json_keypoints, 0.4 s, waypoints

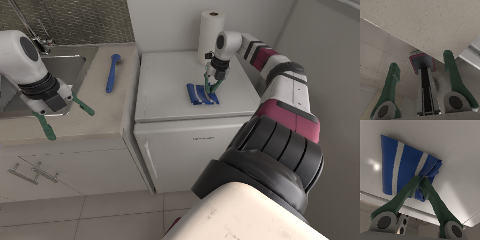R 352 -565 876, 10 11 -99, -67 -72 -15, 2. L 522 -78 980, 0 0 -100, 0 -100 0, 100. Camera 99 -59 1340, 41 -48 -77, -77 -64 0
{"right": {"points": [339.7, -578.3, 994.8, 359.8, -557.4, 877.9, 344.7, -573.6, 874.5]}, "left": {"points": [521.8, -77.8, 1100.0, 521.7, -138.0, 980.1, 521.5, -18.0, 979.9]}}

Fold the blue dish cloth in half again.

{"right": {"points": [339.8, -578.3, 994.8, 369.4, -547.2, 879.9, 335.3, -583.6, 872.3]}, "left": {"points": [522.2, -77.8, 1099.9, 522.0, -138.0, 980.0, 521.8, -18.0, 979.8]}}
